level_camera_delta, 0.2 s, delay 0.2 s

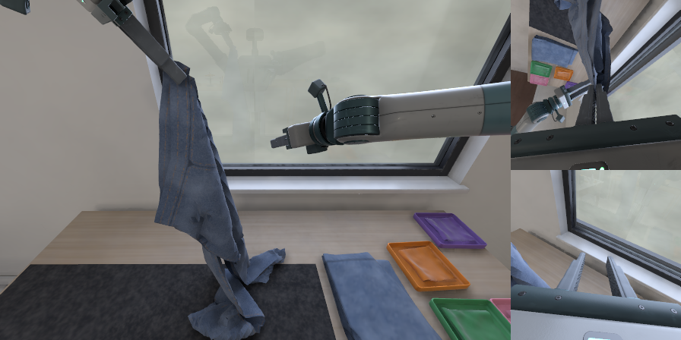R 79 251 559, -37 50 78, 90 0 43, 45. L -153 60 445, 49 79 37, -59 0 80, 4. Base. Head 0 32. Camera 810, 0 53 85, 100 0 0

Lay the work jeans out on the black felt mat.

R542477445501498501505 L500498499500500500496 B500500500 E500501
